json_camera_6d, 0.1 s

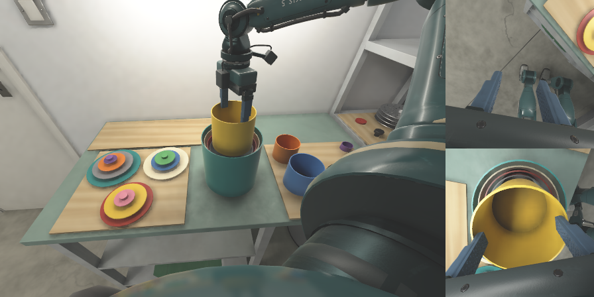R 30 -100 493, 0 75 66, 47 58 -66, 97. L -449 128 223, 0 74 67, 82 -38 42, 50. Base. Head -35 42. Camera 526, 0 -74 -67
{"right": {"position": [0.030, -0.100, 0.493], "rotation": [0.884, -0.309, 0.350, 0.467, 0.585, -0.664], "gripper": 0.097}, "left": {"position": [-0.449, 0.128, 0.223], "rotation": [-0.571, -0.548, 0.611, 0.821, -0.384, 0.423], "gripper": 0.050}, "base": [0.000, 0.000, 0.000], "head": [-0.610, 0.733]}

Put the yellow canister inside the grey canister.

{"right": {"position": [0.030, -0.071, 0.519], "rotation": [0.884, -0.308, 0.351, 0.467, 0.585, -0.663], "gripper": 0.101}, "left": {"position": [-0.449, 0.128, 0.223], "rotation": [-0.571, -0.548, 0.611, 0.821, -0.384, 0.423], "gripper": 0.050}, "base": [0.000, 0.000, 0.000], "head": [-0.609, 0.733]}
